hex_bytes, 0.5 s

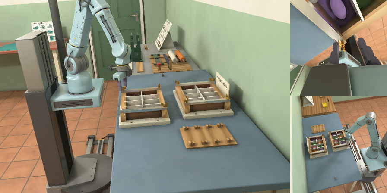R -145 504 1366, -1 100 0, -42 0 -91, 44. Base. Camera 603, -3 39 92, 100 7 0

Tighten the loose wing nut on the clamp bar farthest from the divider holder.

73F935808800800800645800800800
